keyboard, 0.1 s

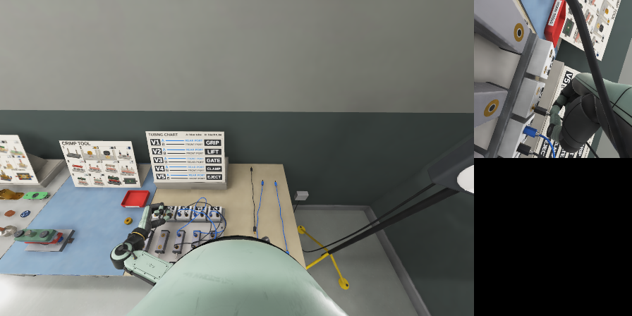R -340 797 346, 71 40 58, -64 0 77, 0, tips 20 49 127, 25 61 131, 8 55 75, -14 52 67. Base. Head 0 49. Camera 903, 0 75 66, 100 0 0

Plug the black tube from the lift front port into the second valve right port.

> f2
